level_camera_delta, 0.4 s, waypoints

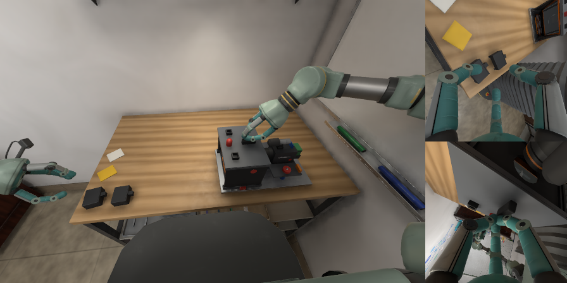R 118 370 388, -63 77 -6, 10 0 -99, 0, tips 0 -4 146, 2 5 144, -7 3 146. L -452 428 244, 68 69 23, 65 -72 25, 56, tips 0 36 147, 32 -19 147, -31 -18 147. Base. Head -6 46. Camera 1342, 0 72 70, 100 0 0

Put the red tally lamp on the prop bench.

R498508499499500501556t500535470i465476458m540479456 L593473527486486510482t500491499i491505499m509506499 B500500500
